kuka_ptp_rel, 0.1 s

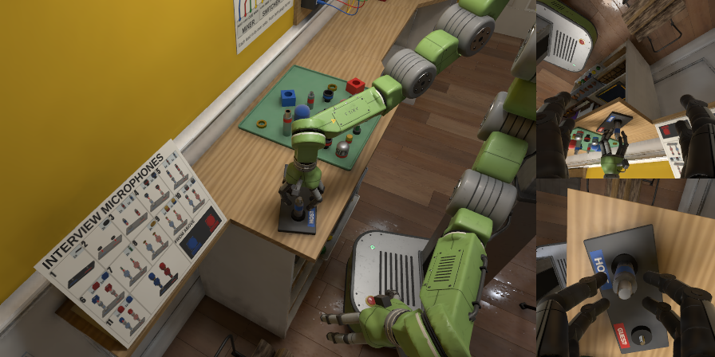R joints -42 23 29 32 149 100 -163, 471 151 71, 0 0 -100, 99 -11 0, 42, tips 19 -29 147, 18 29 146, -18 29 147, -18 -29 147. L joints 69 -7 58 50 134 162 -101, 304 503 181, 26 -43 -87, 85 52 0, 126, tips 18 74 147, 18 -74 147, -18 -74 147, -18 74 147. Torso joints 835. Base. Camera 435 830 946, 12 -64 -76, -98 -20 0

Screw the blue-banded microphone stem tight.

R: GRIP(34.4)
R: SET_thumb({thumb_x 0.0, thumb_y 2.0, thumb_z 0.0})
R: SET_index({index_x 0.0, index_y -3.0, index_z 0.0})
R: SET_middle({middle_x 0.0, middle_y -2.0, middle_z 0.0})
R: SET_ring({ring_x 0.0, ring_y 2.0, ring_z 0.0})
